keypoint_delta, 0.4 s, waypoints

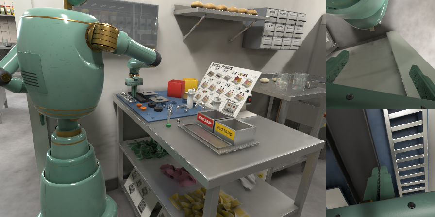R -180 402 1460, 0 100 0, -88 0 -48, 2. L -661 561 1270, -1 100 2, -100 -1 1, 110. Base. Camera 1271, 2 32 95, 100 -5 0

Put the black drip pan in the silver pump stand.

R513444480496501498504501502 L500500500 B500500500
